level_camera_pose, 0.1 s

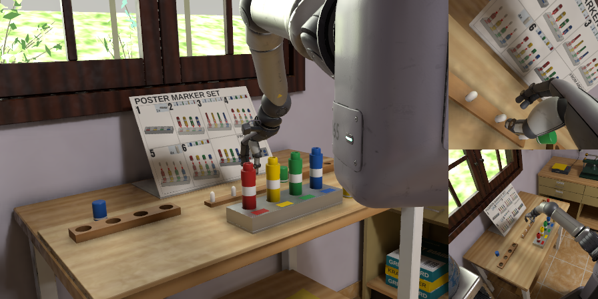R 60 286 1093, 0 100 0, -47 0 88, 28, tips 13 19 105, 20 60 105, 6 59 105, -9 34 56. Base. Camera 365, -1 21 98, 100 4 0
R515572523500600500453500588028t500500500i500500500m500500500r500500500 B500500500

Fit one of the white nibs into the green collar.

R515576523500600500453500588028
